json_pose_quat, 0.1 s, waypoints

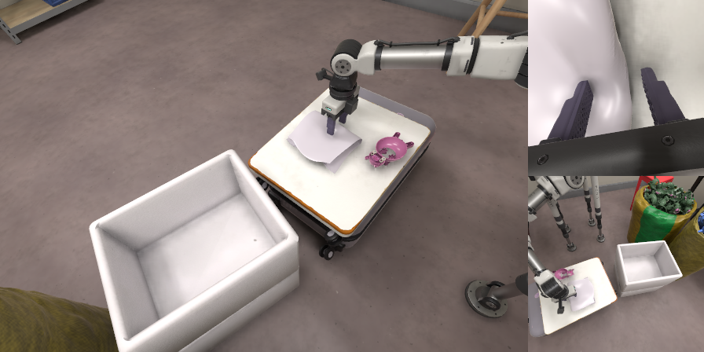R 702 -247 270, 0 0 -100, -1 -100 0, 51. Camera 405 296 897, 45 -35 -82, -73 -68 -11
{"arm": {"position": [0.702, -0.247, 0.270], "rotation": [0.000, 1.000, -0.003, 0.002], "gripper": 0.051}}

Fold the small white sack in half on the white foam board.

{"arm": {"position": [0.702, -0.247, 0.269], "rotation": [0.000, 1.000, 0.027, 0.002]}}
